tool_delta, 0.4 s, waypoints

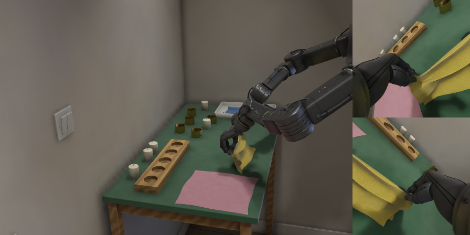R 245 675 1594, 5 100 -1, -95 5 32, 0, tips 14 31 105, 18 43 106, 2 41 107, -11 38 103, -23 40 92. L 183 673 1412, 5 100 -2, 95 -5 -32, 0, tips 11 -35 104, 19 -43 106, 3 -45 105, -11 -38 102, -23 -40 92. Base. Camera 749, -2 35 94, 100 5 0

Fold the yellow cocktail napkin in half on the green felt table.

R500514513498500500500t503535481i497480490m503489494r500499500l499501500 L499486514502500500500t506469482i496521489m501508496r500499500l500500500 B500500500
